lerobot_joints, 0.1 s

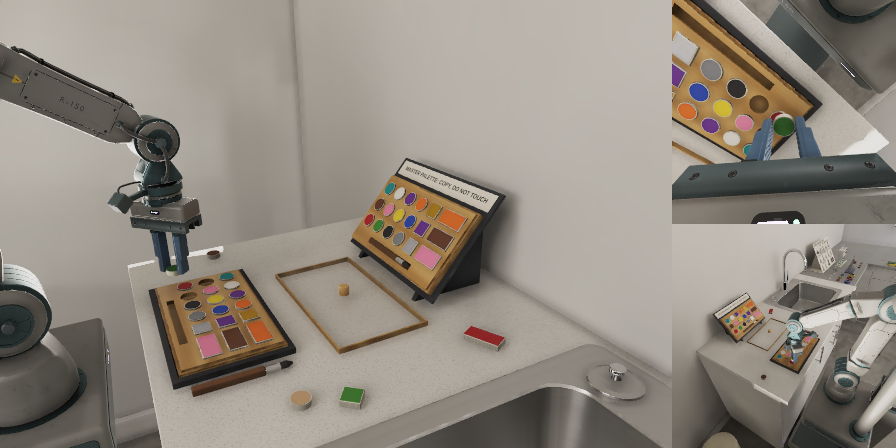R joints -12 -14 -2 137 0 57 -35, 313 42 66, 0 0 -100, -71 71 0, 27. Torso joints 430. Base. Camera 248 -815 447, 38 85 -36, 91 -42 -4
{"j1.pos": -11.8, "j2.pos": -14.3, "j3.pos": -2.1, "j4.pos": 137.2, "j5.pos": -0.4, "j6.pos": 57.2, "j7.pos": -35.1, "grip.pos": 25, "t1.pos": 429.6, "forward.pos": 0.0, "left.pos": 0.0, "turn_left.pos": 0.0}

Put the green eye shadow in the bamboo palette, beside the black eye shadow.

{"j1.pos": -9.8, "j2.pos": -12.4, "j3.pos": -5.8, "j4.pos": 137.7, "j5.pos": -1.8, "j6.pos": 54.8, "j7.pos": -39.9, "grip.pos": 23, "t1.pos": 429.6, "forward.pos": -0.1, "left.pos": 0.1, "turn_left.pos": 0.0}
